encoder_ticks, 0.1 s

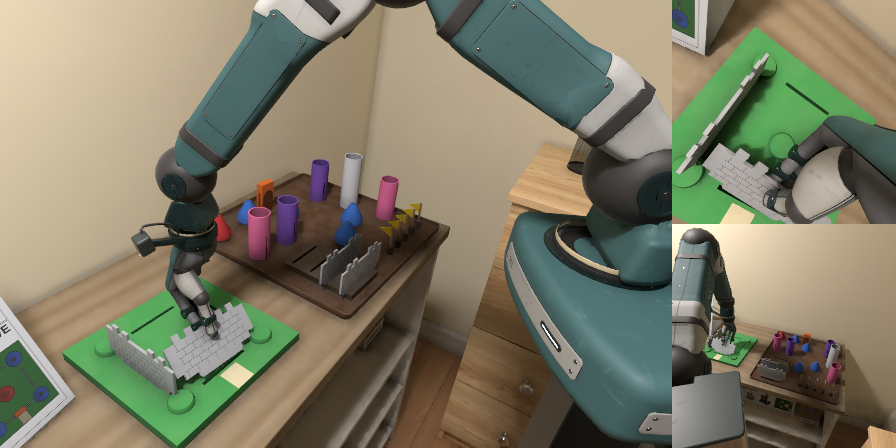R joints 9 52 93 37 33, 556 -48 63, -47 41 -78, 57 -54 -62, 1, tips 15 35 124, 21 50 125, 4 53 125. Torso joints 741. Base. Camera 402 454 557, -4 -86 -51, -100 -1 9
2152,2636,3109,2466,2428,1,15,35,124,21,50,125,4,53,125,741,0,0,2048

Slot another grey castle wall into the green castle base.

2152,2646,3102,2464,2422,0,16,38,123,21,47,124,4,52,124,741,0,0,2048
